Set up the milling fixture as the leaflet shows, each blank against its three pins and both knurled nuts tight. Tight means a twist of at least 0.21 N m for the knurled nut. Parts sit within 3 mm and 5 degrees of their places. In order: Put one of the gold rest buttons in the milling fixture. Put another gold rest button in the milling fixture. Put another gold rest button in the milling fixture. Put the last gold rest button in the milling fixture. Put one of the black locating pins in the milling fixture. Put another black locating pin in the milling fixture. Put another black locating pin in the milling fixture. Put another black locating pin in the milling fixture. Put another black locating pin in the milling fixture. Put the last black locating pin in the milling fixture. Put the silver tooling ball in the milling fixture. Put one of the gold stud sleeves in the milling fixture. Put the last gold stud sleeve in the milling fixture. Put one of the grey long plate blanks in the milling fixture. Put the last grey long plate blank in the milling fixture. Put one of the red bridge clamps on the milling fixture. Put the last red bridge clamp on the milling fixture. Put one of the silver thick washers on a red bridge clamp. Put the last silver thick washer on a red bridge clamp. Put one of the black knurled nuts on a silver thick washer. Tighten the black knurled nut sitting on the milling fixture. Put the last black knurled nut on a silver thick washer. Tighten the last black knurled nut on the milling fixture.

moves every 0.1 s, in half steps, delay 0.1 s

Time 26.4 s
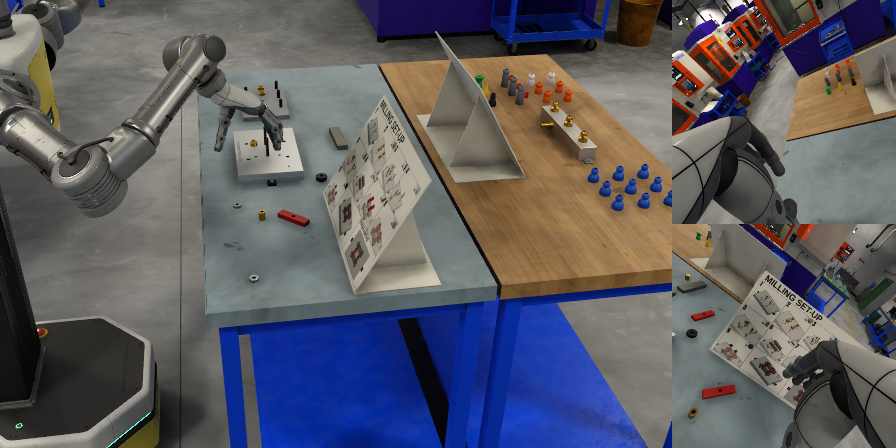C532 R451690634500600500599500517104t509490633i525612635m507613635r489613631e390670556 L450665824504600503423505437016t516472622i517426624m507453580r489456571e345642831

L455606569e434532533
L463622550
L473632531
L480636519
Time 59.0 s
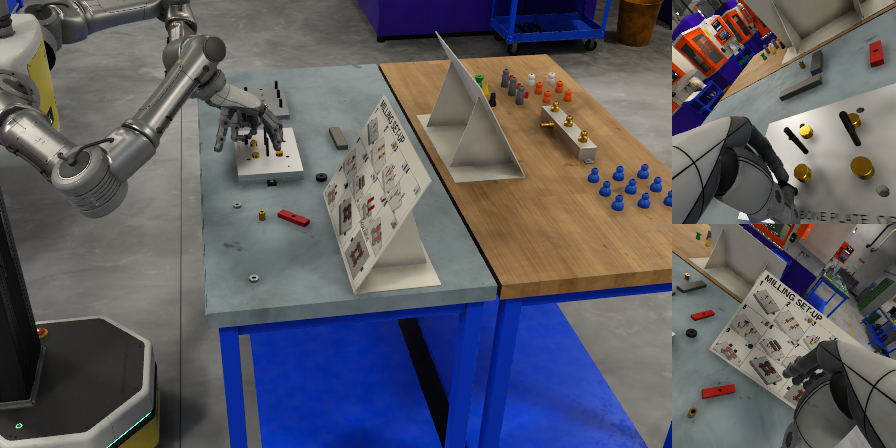C532 R451690634500600500599500517104t509490633i525612635m507613635r489613631e390670556 L437745747504600503423505437000t518460622i519437624m507452570r489455562e383667807

L498480500t500501500i500499499e500484500
L499460504i500499500e497470503
L504444526t499505500i499495500m500500501e482460519
L513438552500502500500t499508500i499493500m500501505r500501504e466456531
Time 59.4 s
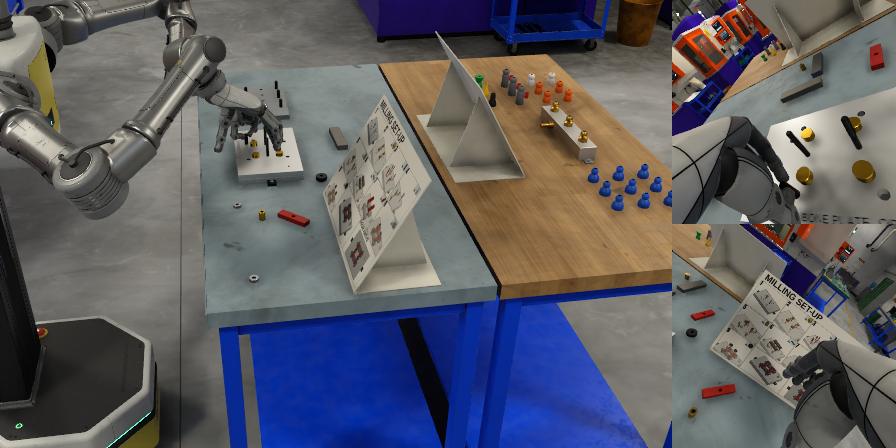C532 R451690634500600500599500517104t509490633i525612635m507613635r489613631e390670557 L437740747504600503423505437001t518461623i519435624m507452570r489455562e381661809

L521452587500504500500i499495500m500500506r500501506e445464553
L530466616500508500500i500499500m500500507r501501506e429470563
L536480631500510500500m500500505r501501505e423480564
L535490634500512498500m500500502e428490553
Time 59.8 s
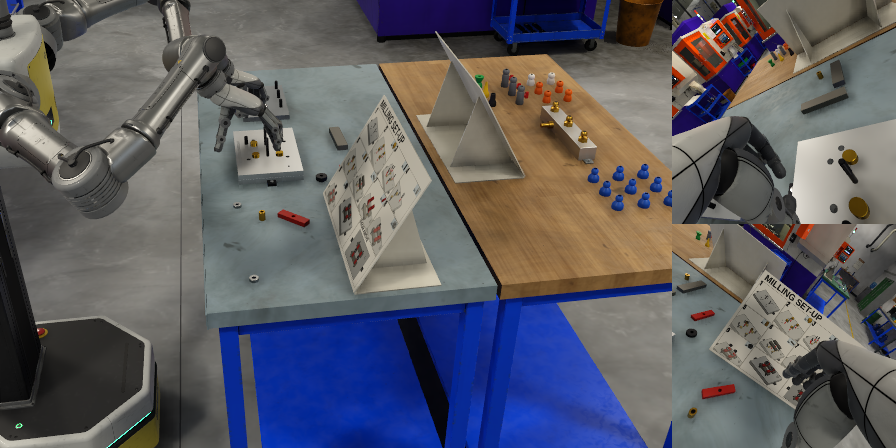C532 R451690634500600500599500517104t509490633i525612635m507613635r489613631e390670557 L443731766504600503420505440011t516469623i518430624m507453577r489456568e367655821

L535496634500512498500m500500502e435496545
L535504634500512498500r500500501e443502537
L536512631500512498500e457510527
L535522627501510498500e468512520
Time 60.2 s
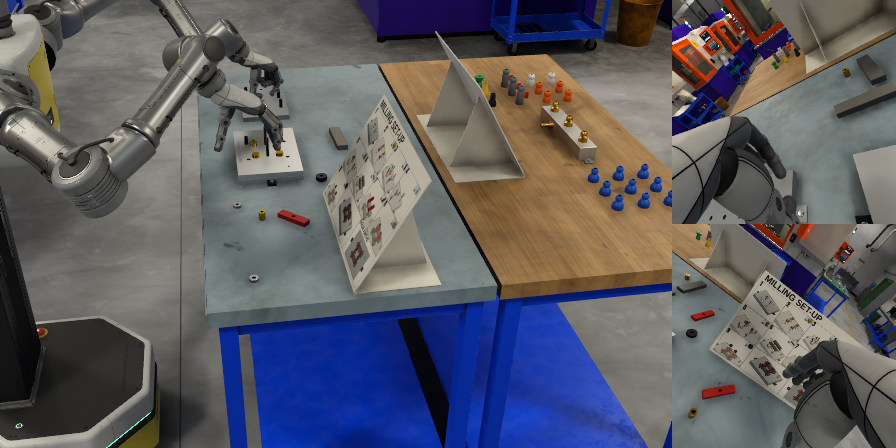C532 R451690634500600500599500517104t509490633i525612635m507613635r489613631e390670556 L451731794504600502415504447011t516469623i518430624m507453580r490457571e355654829

L529532608501506498500
L520540582501504498500
L511544547
L504542517
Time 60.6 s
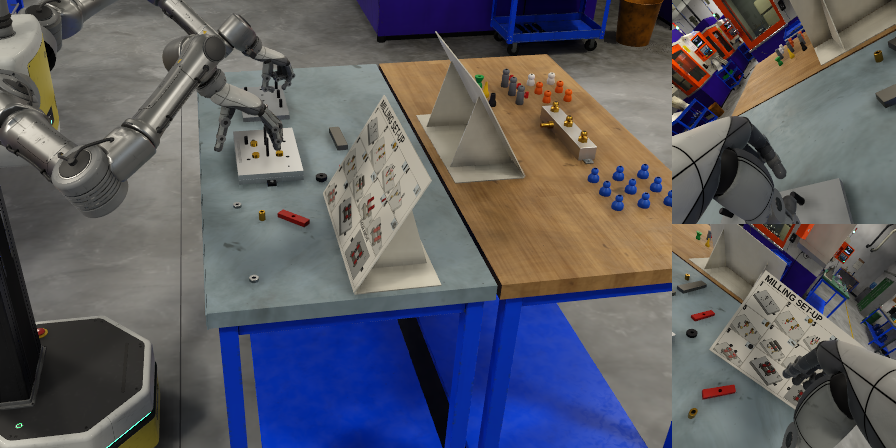C532 R451690634500600500599500517104t509490633i525612635m507613635r489613631e390670557 L456738815504600503413505451011t516469623i518430624m507453580r490457571e352658831

L500526502
hold
hold
hold
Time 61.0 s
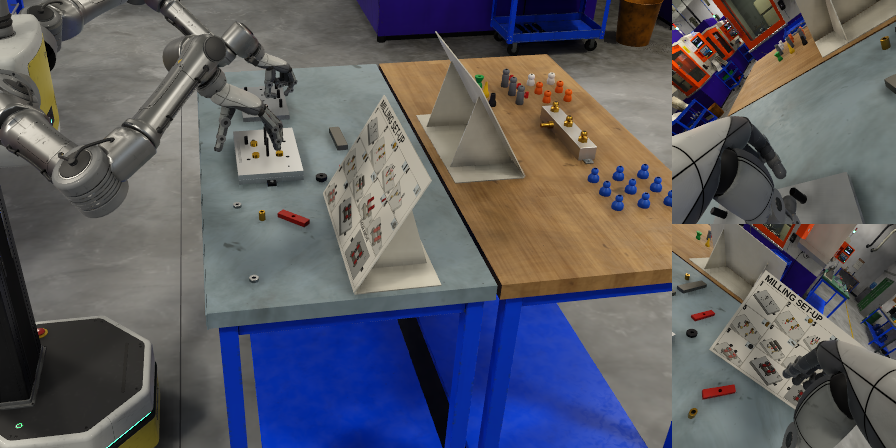C532 R451690634500600500599500517104t509490633i525612635m507613635r489613631e390670557 L457743816505600503413506451011t516469623i518430624m507453580r490457571e353660831

hold
hold
L497498497
hold
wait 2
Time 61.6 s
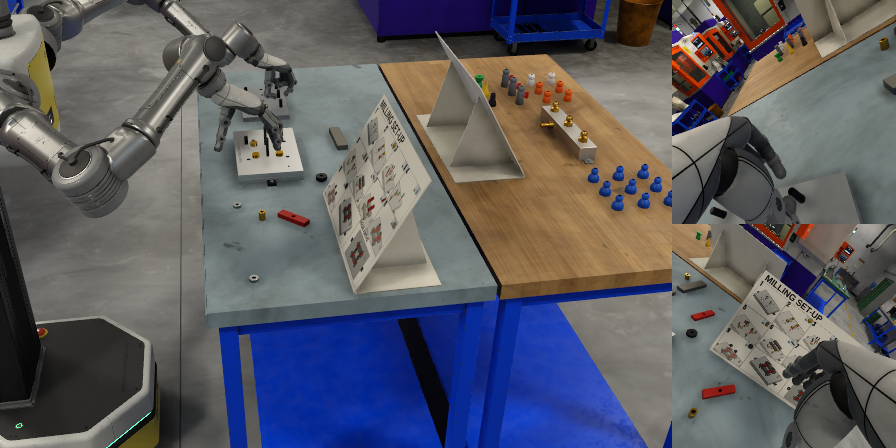C532 R451690634500600500599500517104t509490633i525612635m507613635r489613631e390670557 L457743815505600503413506451011t516469623i518430624m507453580r490457571e353660831

L498512499
L497524497498500500500
L497526497
L498516499
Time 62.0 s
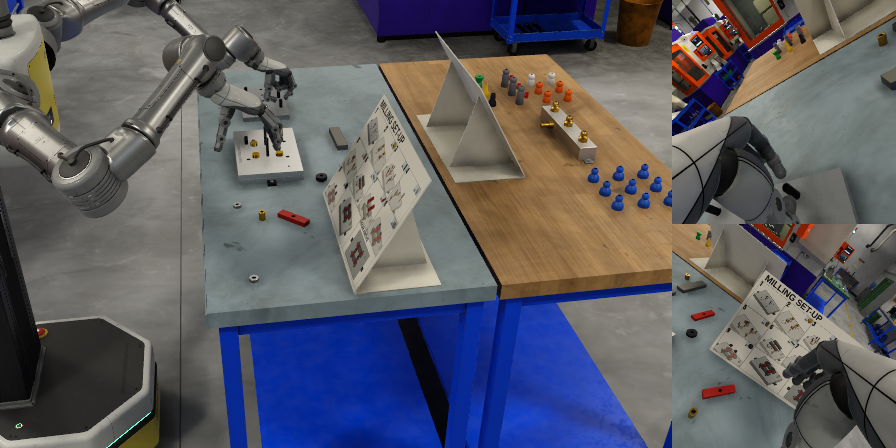C532 R451690634500600500599500517104t509490633i525612635m507613635r489613631e390670557 L457747815504600502413505451011t516469623i518430624m507453580r490457571e354663830

hold
L498500500
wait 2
Lt500498500i500503500
Lt501494500i501506500
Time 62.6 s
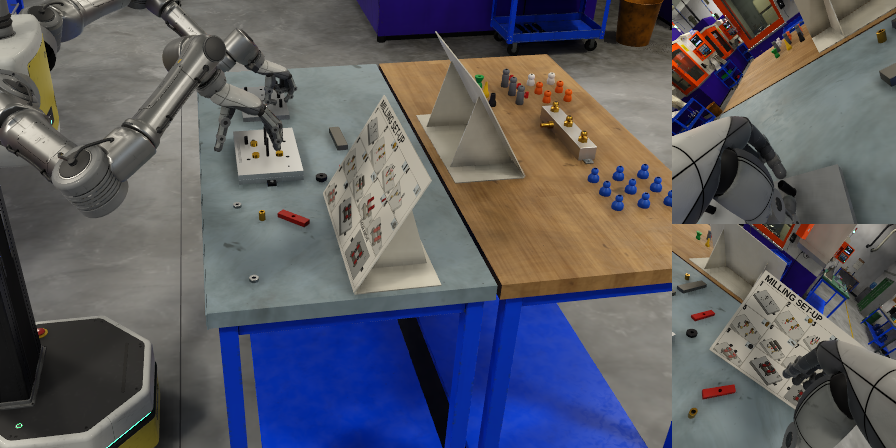C532 R451690634500600500599500517104t509490633i525612635m507613635r489613631e390670557 L457748815505600502413505451010t516469623i518431624m507453580r490457571e354664830

hold
Lt501494500i501506500
Lt501494500i500506500
Lt501494500i500506500
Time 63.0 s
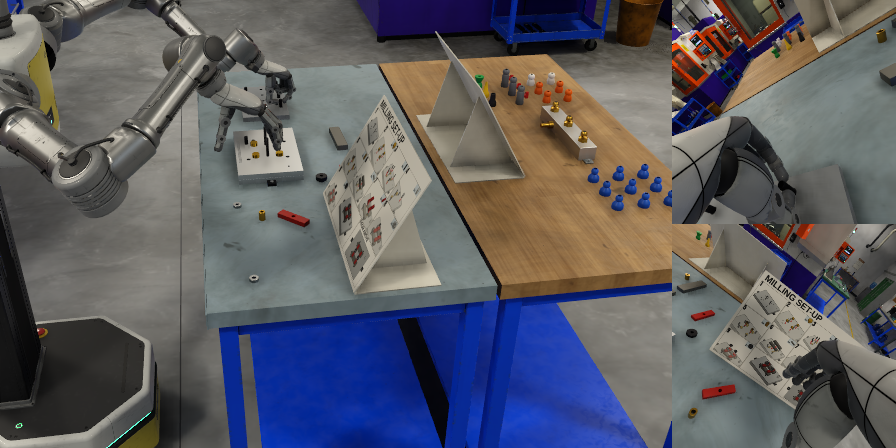C532 R451690634500600500599500517104t509490633i525612635m507613635r489613631e390670557 L457748815505600502413505451000t518461623i519438625m507453580r490457571e354664830

Lt500499499i500502499
Lt500496498i501505497m500500499r500500499
L498498499t500495497i501506496m500500496r500500497
L498488499t500494498
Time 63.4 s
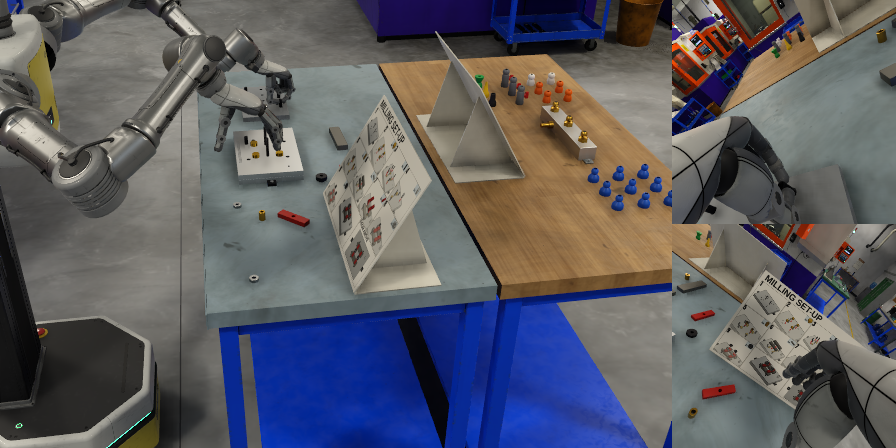C532 R451690634500600500599500517104t509490633i525612635m507613635r489613631e390670557 L457748815505600502413505451000t518461622i519439624m507453578r490457570e354664830

L498476499t500494498m500500497r500500497e503486497
L498464492t500494499m500500497r500500497e507476494
L500456482500502500500t500495499m500500497r500500497
L503456452500510500500
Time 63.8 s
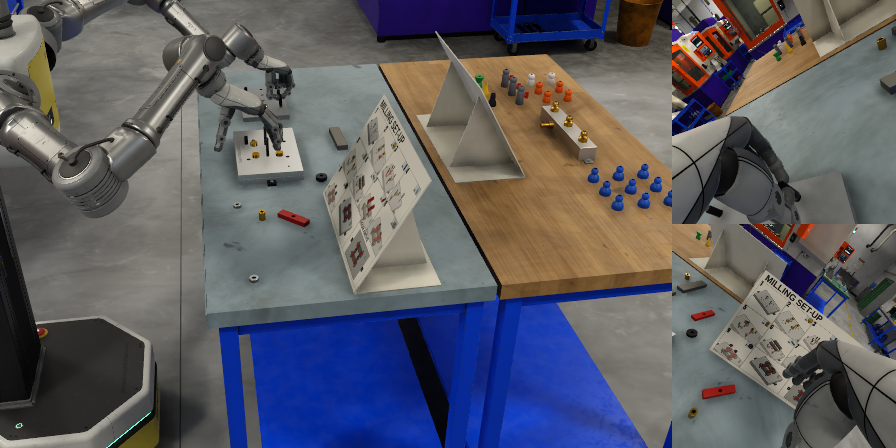C532 R451690634500600500599500517104t509490633i525612635m507613635r489613631e390670557 L457742813505600502413505452000t518460623i519439624m507453574r490456566e353659830

L507458420500520500500t500495498m500500497r500499497
L510464388500534500500
L510472372500546500500e536484477
L511482361500554500500t500495498m500499498r499499498
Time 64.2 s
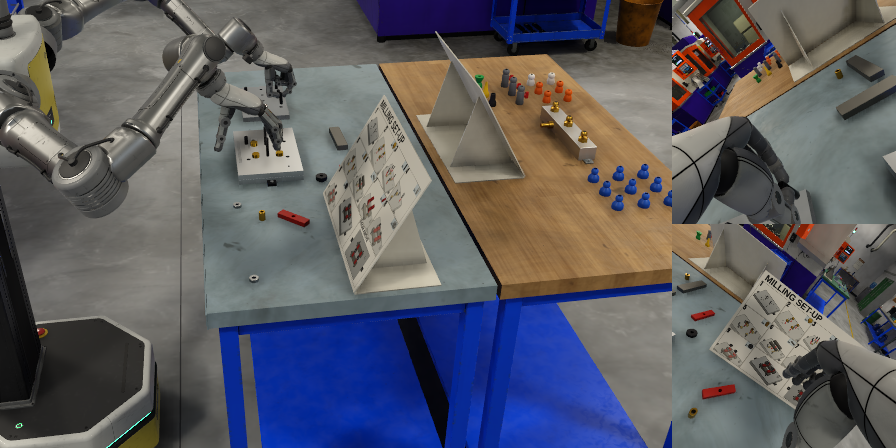C532 R451690634500600500599500517104t509490633i525612635m507613635r489613631e390670557 L459734792505600501404505473000t518460622i519439624m507453571r490456563e358656827

L511488361500556500500
L512496363500552500500
L511500370498546500500e557502457
L508506389498534500500e554504458
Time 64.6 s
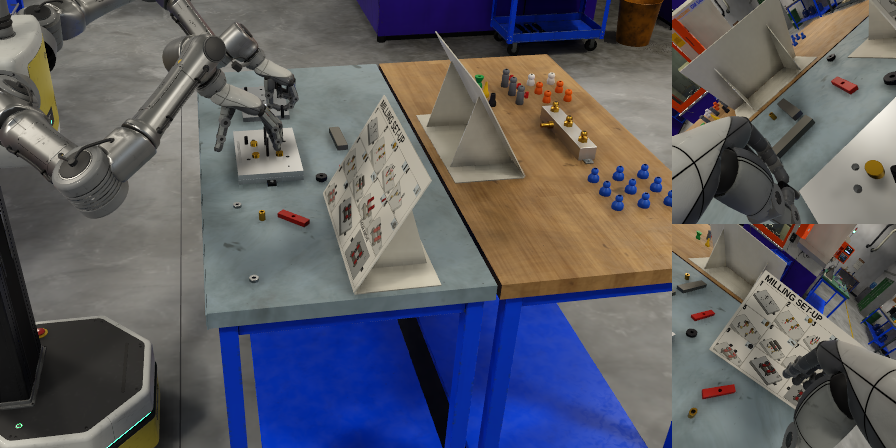C532 R451690634500600500599500517104t509490633i525612635m507613635r489613631e390670557 L462734764505600500401505510000t518460622i519439624m507452570r489455562e368656820

L506510414498520500500e546510462
L501518446
L500522473
L498516492
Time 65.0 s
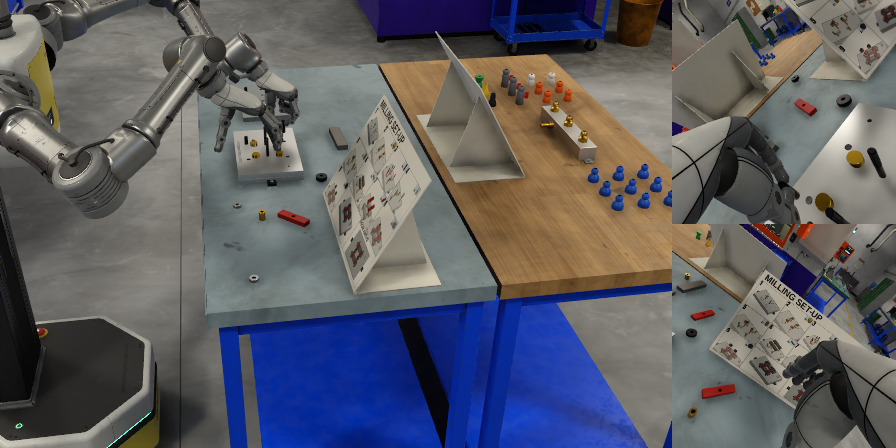C532 R451690634500600500599500517104t509490633i525612635m507613635r489613631e390670557 L463737751505600499402505518000t518460622i519439624m507452570r489455561e374658815

hold
hold
L498498500
L498500500
L498504500
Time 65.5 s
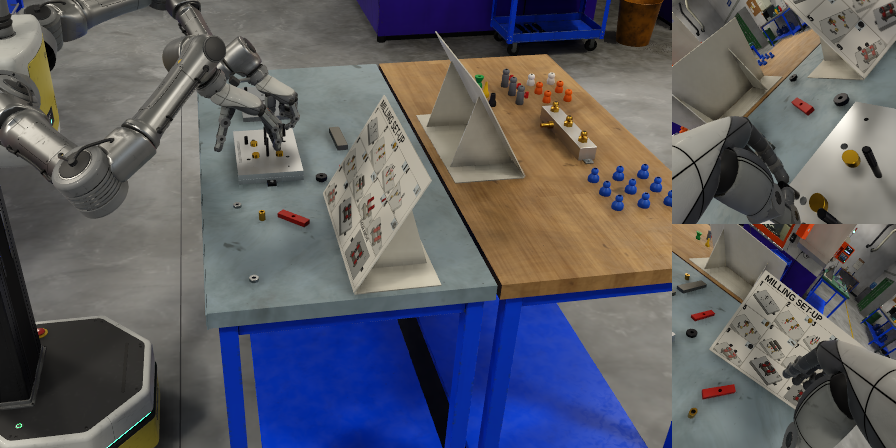C532 R451690634500600500599500517104t509490633i525612635m507613635r489613631e390670557 L463738750505600499402505518000t518460622i519439624m507452570r489455561e375659815

L496510501
L496512501t500495498i501505498
L499510502t500495498
L498508500t500495499
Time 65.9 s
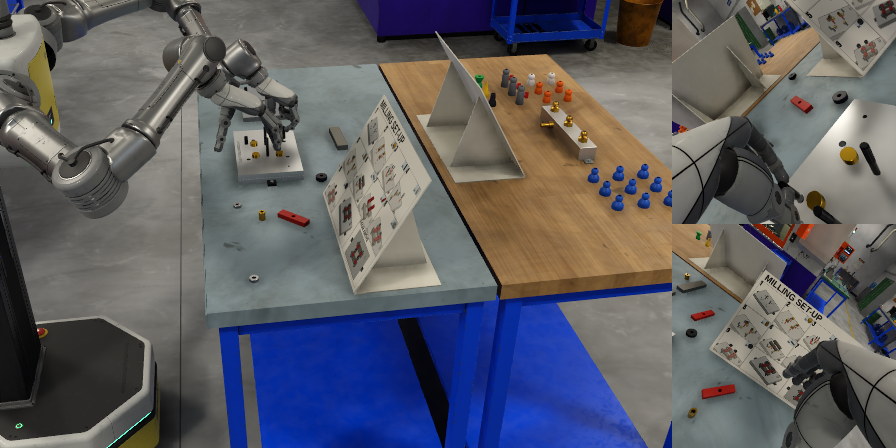C532 R451690634500600500599500517104t509490633i525612635m507613635r489613631e390670557 L463740750505600499402505518000t518460622i519439624m507452570r489455561e375661815

L498506500t500495499
L498506500t500495499
L498506500t500495498
Lt500495498
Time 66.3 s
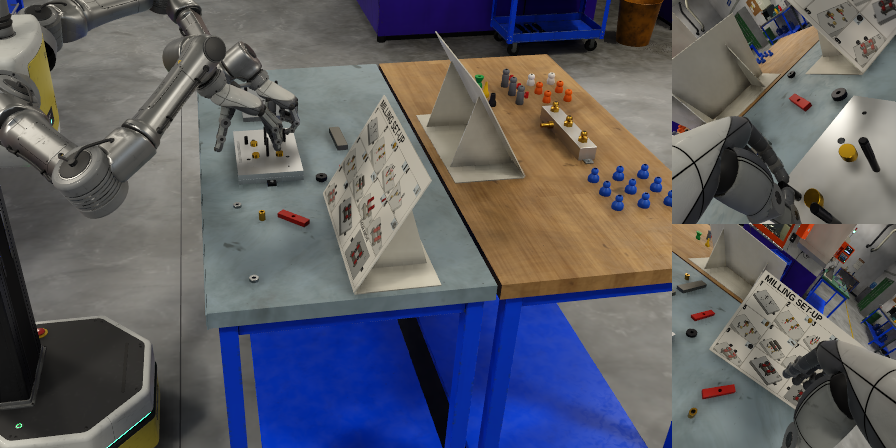C532 R451690634500600500599500517104t509490633i525612635m507613635r489613631e390670557 L463742751505600499402505518000t518460622i519439624m507452570r489455561e375663815

Lt500495498
Lt500495499
Lt500495499
Lt500495499
Lt500495498
L497498503t500495498
